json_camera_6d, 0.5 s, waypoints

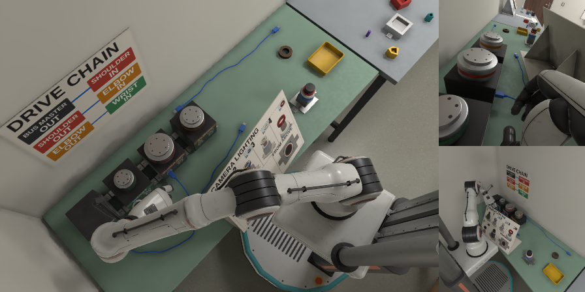R -225 180 1165, -16 6 98, 84 -52 17, 12, tips 24 43 155, 25 91 157, 9 61 105, -14 57 94, -30 56 84. Base. Camera 1245, -1 -34 -94
{"arm": {"position": [-0.225, 0.180, 1.165], "rotation": [-0.520, -0.853, -0.037, 0.838, -0.518, 0.171], "gripper": 0.012, "thumb": [0.024, 0.043, 0.155], "index": [0.025, 0.091, 0.157], "middle": [0.009, 0.061, 0.105], "ring": [-0.014, 0.057, 0.094], "little": [-0.030, 0.056, 0.084]}, "base": [0.000, 0.000, 0.000]}

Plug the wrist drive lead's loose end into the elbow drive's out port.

{"arm": {"position": [-0.084, 0.080, 1.207], "rotation": [0.007, -0.999, 0.054, 1.000, 0.006, -0.027], "gripper": 0.016, "thumb": [0.024, 0.040, 0.155], "index": [0.025, 0.094, 0.157], "middle": [0.008, 0.062, 0.105], "ring": [-0.014, 0.057, 0.093], "little": [-0.030, 0.055, 0.084]}, "base": [0.000, 0.000, 0.000]}
